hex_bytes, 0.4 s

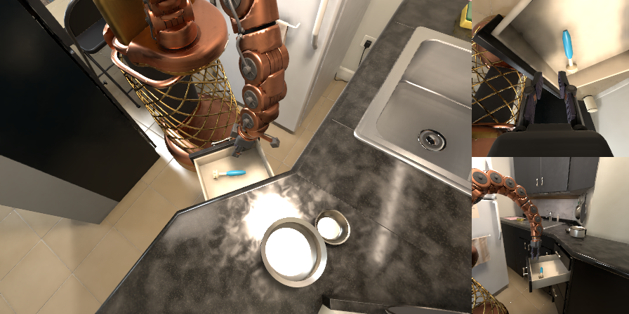R -40 708 342, -32 95 1, -20 -6 -98, 29. Camera 1466, -6 91 40, 100 6 0

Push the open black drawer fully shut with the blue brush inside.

7B03C285B8C8A20AEFFFB
